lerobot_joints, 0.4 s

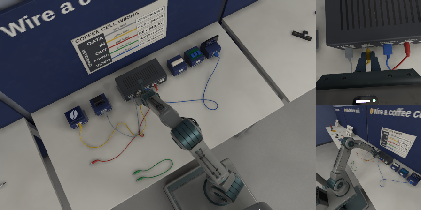R joints -24 38 -17 99 14 15 1, 691 108 50, 51 0 -86, 0 -100 0, 10. Torso joints 432. Base. Camera 122 313 1441, 32 -17 -93, -49 -87 -1
{"j1.pos": -24.0, "j2.pos": 37.7, "j3.pos": -16.8, "j4.pos": 98.9, "j5.pos": 13.8, "j6.pos": 15.0, "j7.pos": 0.9, "grip.pos": 9, "t1.pos": 432.2, "forward.pos": 0.0, "left.pos": 0.0, "turn_left.pos": 0.0}

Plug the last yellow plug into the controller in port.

{"j1.pos": -23.1, "j2.pos": 39.5, "j3.pos": -16.3, "j4.pos": 96.2, "j5.pos": 14.0, "j6.pos": 14.1, "j7.pos": 0.8, "grip.pos": 0, "t1.pos": 432.1, "forward.pos": -0.3, "left.pos": 0.0, "turn_left.pos": 0.0}
